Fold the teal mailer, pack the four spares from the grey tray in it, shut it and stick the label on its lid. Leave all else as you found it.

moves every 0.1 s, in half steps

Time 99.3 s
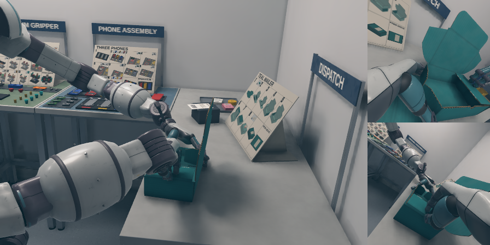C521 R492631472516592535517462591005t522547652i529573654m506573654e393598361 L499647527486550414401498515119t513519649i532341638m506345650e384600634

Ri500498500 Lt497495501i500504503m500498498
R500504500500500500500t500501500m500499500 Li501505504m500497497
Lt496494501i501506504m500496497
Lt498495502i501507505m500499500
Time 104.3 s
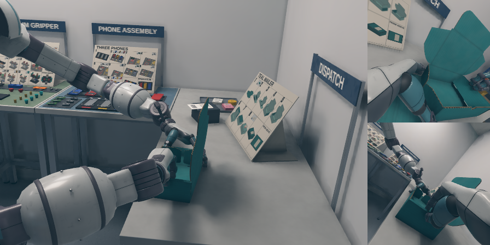C521 R489635469522583551517445582005t520551651i529576655m506576655e382606361 L498647527486550415401498515119t511517649i533345641m506344649e384600634

R504524520487500503500i501501500m500501500
R503534523487500500500t501500500i500501500m500501500
R503540523482502500500t501501500
R503538523478502502500t502500499i500501499m500501499
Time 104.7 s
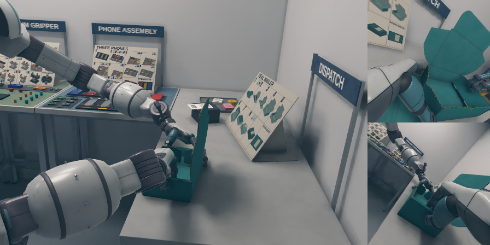C521 R490638471521588543518454587015t519545652i530580656m506580656e386603361 L499647528486550415401498515119t510517649i532345641m506344649e384599634

R504530520477502503500t502495500i500504499m500504499
R501520517480502504500t503490500i500507499m500508499e531478506
R501514514480502504500t504487500i500509499m500511499
R500512513478502502500t503488500i500507499m500509499
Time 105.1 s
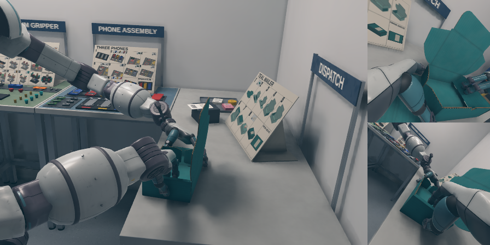C521 R490643474520594527520469593033t520533653i530587655m506587655e393598362 L499647528486550415401498515119t511517649i533346641m506344649e384599634

R500512513473504501500t502491500i500504499m500502500
R500510510469504500500m500497500
R502506506479504499500t499509499i500498500m500499500 Lt500496501i501504502
Rt499522497i500491499m500497499 Lt498497501i501504503
